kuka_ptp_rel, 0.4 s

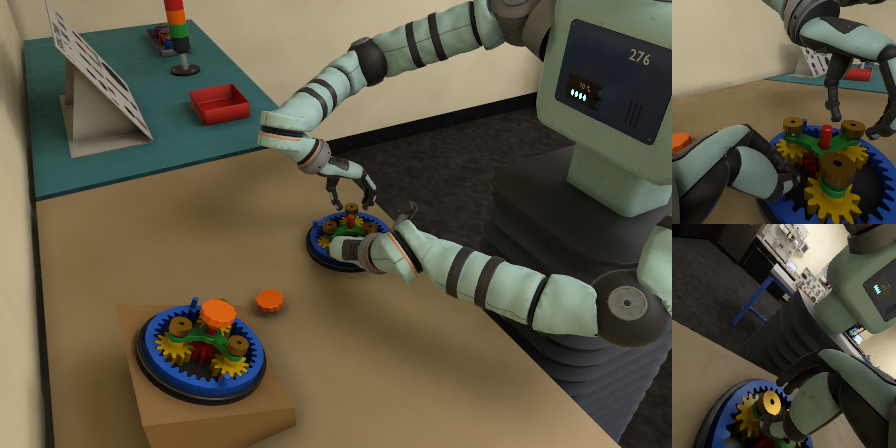R joints 51 49 -51 82 160 -138 -63, 381 -232 64, -13 5 -99, -91 38 15, 35, tips 13 15 104, 18 63 105, 3 63 105. L joints 49 13 -61 74 75 -39 43, 425 -159 14, -37 -57 -73, -83 56 -1, 0, tips 16 -35 103, 14 -42 103, 5 -39 55. Torso joints 330. Base. Camera 765 490 620, -35 -72 -60, -90 44 0

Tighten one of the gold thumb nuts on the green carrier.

R: PTP_REL {A1 -0.06, A2 -0.41, A3 -1.22, A4 -1.28, A5 -1.65, A6 1.69, A7 -2.56}
L: PTP_REL {A1 -0.18, A2 -0.36, A3 -0.12, A4 -0.84, A5 0.39, A6 0.45, A7 -1.00}
L: SET_thumb({thumb_x -0.2, thumb_y 1.7, thumb_z 0.8})
L: SET_index({index_x -0.8, index_y -1.6, index_z 0.7})
L: SET_middle({middle_x -0.2, middle_y -0.2, middle_z -1.0})
SET_torso({t1 1.6})
